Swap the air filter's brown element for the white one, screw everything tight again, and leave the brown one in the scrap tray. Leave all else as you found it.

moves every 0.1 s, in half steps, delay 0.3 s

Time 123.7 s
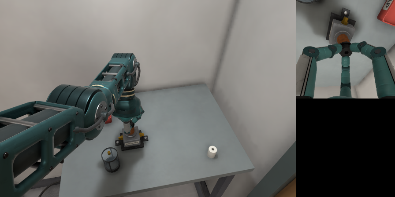C545 R481646366497598520490480598020t500483651i516509652m484510652e467567310

R499502506502382498500t500521489i472484480m529483479
R499502504502380500500t500521488i471483479m530483478
R497502504502380500500
R497502504502380502500
R495502503502382502500
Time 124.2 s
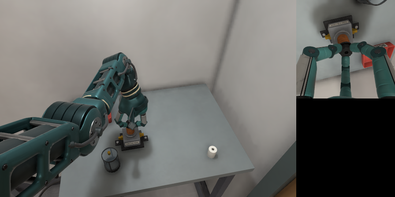C545 R481646366482598507410481539020t500483651i516509652m484509652e464575305

R496502501502380502500t500522488i471483478m531482477
R494502499502380502500
R494502499500390502500
R496502497500428502500
hold
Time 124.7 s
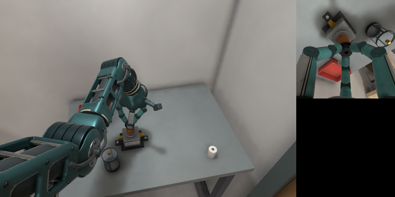C545 R481646367487598486429481432019t500483651i516509652m484509652e464583298

R499502496499494504500
hold
hold
R499502496498502502500t500516491i477487485m524486484
Rt500506498i492495496m509495496
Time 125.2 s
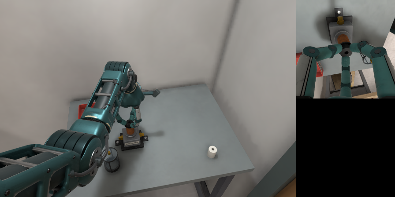C545 R481646367494598482464481408019t500483651i516509652m484509652e464584297

R499502496498504502500t500499500i501500500m499500500
hold
Rt500498500i501501500m499501500
R500502498498510502500t500497500i501501500m498501500
R500502498498550502500t500493501i505503500m494503500
R501502496498592500500t500488502i507504500m493504500
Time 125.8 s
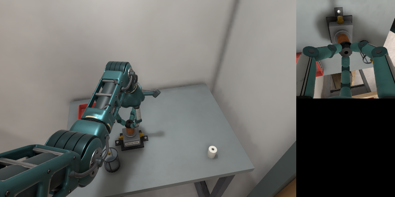C545 R481646367493598482463481409023t500482651i518510652m482510653e464584297

R503504496500614500500t500486502
R502502498500620500500t500488502
R500500500500618500500t500498501
R500498500500618500500t500503500i501501500
R500498498500618500500
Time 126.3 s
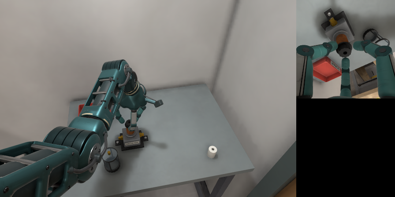C545 R481647366482598490416480450042t500468652i524514652m475514653e464582299

R500498498498620500500
R498500498498620500500t500501500
R498498498498618500500
R498498498500618500500
R498498500500618500500
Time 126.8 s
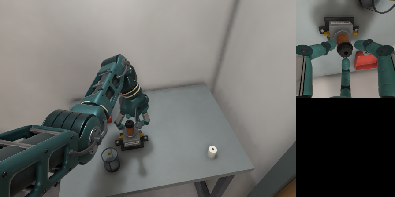C545 R481647367481598509411479540043t500470652i526515652m474515653e464576305

R498500500500618500500
R498498500500618502500
R498500500500618502500
R500500500500618502500
R500500500500618500500
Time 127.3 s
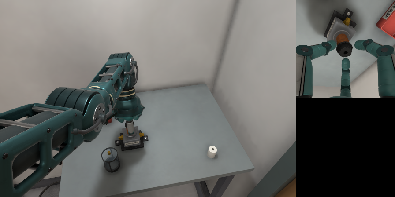C545 R480646367501598520502480598043t500470652i526515652m474515653e467567310

R500500502500618500500
R498500502500618502500
R500500502500620502500
R500500500500618500500
R500500502500618500500
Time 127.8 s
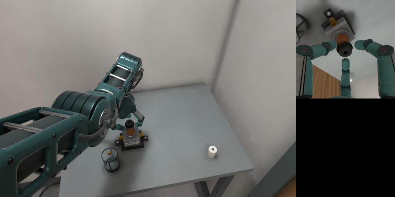C545 R481646367518598509586480546043t500470652i526515652m474515653e469572307

R500500502502618500500
R502500502502618500500
R502500500500618500500
R502500500500618500500
R502500500500618498500
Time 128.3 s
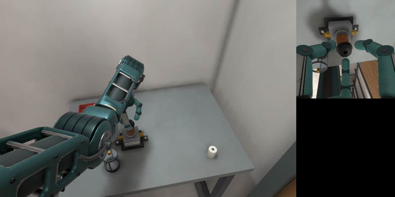C545 R481646367517598489582480447043t500470652i526515652m474515653e468580300

R502500500502612498500
R500500502502572500500
hold
hold
hold
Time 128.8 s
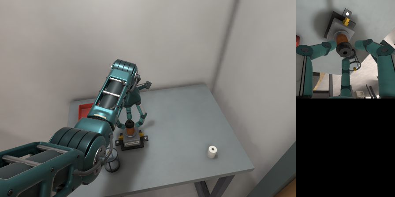C545 R481646367500598480498480402043t500470652i526515652m474515653e466583297

Rt500503500i498499500m503498500
Rt500508500i493496500m508496500
R498500500500498500500t500512500i490494500m510494500
Rt500503499i496498499m504497498
R500502498500498500500t500504497i496497497m505497496
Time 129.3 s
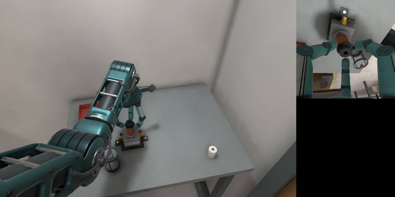C545 R481646367498598480494480402037t500474653i524514652m477513653e465583297

R500502498t500508497i493496497m508495496
R500500498500498500500t500509498
R500500498500490500500t500509498i492496498m509495498
R498500498498450500500t500509497i491495496m511494496
R497502495498408500500
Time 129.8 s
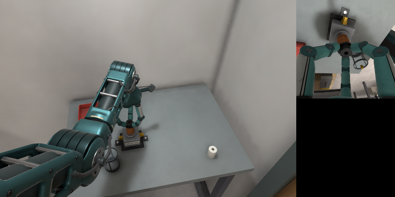C545 R481646367499598481496481402024t500479652i517510651m482510652e465583297

R497502495498382500500
R499502496500376500500t500510496i489494495m512493494
R499502494500378500500
R501502494498378500500t500511496i487493494m514492493
R503502494498378500500t500512495i486492492m515491492
